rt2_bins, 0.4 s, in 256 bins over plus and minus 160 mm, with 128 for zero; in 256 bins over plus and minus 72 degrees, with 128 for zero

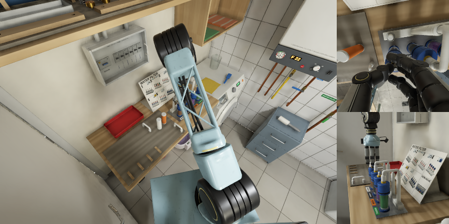R 772 -53 182, 0 -1 -100, 40 -92 1, 5, tips 0 -9 174, 30 -7 173, 0 20 179, -30 -2 173. Camera 14 189 1045, 61 -12 -78, -19 -98 0

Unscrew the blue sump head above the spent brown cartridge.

0 126 125 128 128 128 207 255 128 127 129 128 128 128 128 127 128 128 128 128
